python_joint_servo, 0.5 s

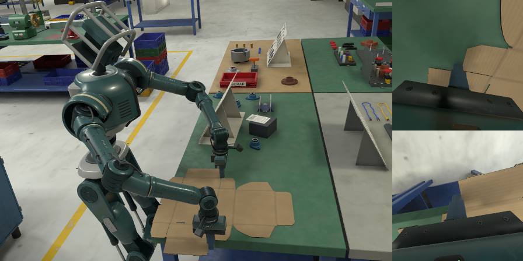R joints 69 49 -96 69 -96 65 -70, 512 -366 10, 0 0 -100, -100 -5 0, 0. L joints 70 18 -100 75 -105 70 -116, 485 67 12, 0 0 -100, 5 -100 0, 0. Torso joints 456. Base. Camera 748 -1328 986, -23 86 -46, 97 21 -8
right.servo_j([1.198, 0.850, -1.672, 1.200, -1.677, 1.127, -1.229])
right.gripper.move(0.000)
left.servo_j([1.224, 0.307, -1.737, 1.302, -1.833, 1.230, -2.024])
left.gripper.move(0.000)
torso.move(0.456)
base.move(0.000, 0.000, 0.000)

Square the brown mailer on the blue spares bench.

right.servo_j([1.178, 0.957, -1.667, 1.256, -1.671, 1.104, -1.271])
left.servo_j([1.217, 0.216, -1.743, 1.282, -1.848, 1.245, -1.963])
